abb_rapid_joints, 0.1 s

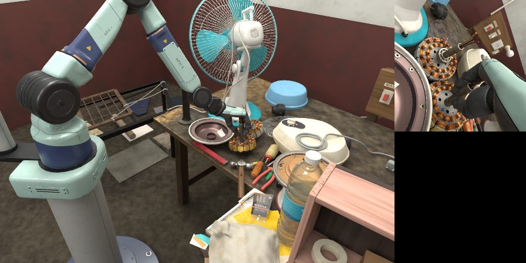R joints -56 57 -29 105 12 -24 1, 558 282 77, 35 -16 -92, 83 51 23, 3, tips 15 37 124, 24 55 126, 4 54 126, -13 49 122, -28 51 110. Camera 455 -632 703, -6 82 -57, 100 7 -1
MoveAbsJ [-56.4,56.8,-29.0,104.8,12.0,-24.3,1.2], vmax, fine, tool0;
g_MoveTo 2.7;
Set_thumb [15.1,36.8,123.7];
Set_index [24.2,54.6,125.8];
Set_middle [4.1,54.3,125.8];
Set_ring [-12.7,48.7,122.1];
Set_little [-28.0,50.8,109.6];

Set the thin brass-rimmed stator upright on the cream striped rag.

MoveAbsJ [-56.3,56.8,-29.0,104.7,12.0,-24.4,1.2], vmax, fine, tool0;
g_MoveTo 0.0;
Set_thumb [17.1,56.8,116.7];
Set_index [20.1,42.1,119.9];
Set_middle [4.1,46.3,122.9];
Set_ring [-12.7,46.7,122.1];
Set_little [-27.0,48.8,109.6];
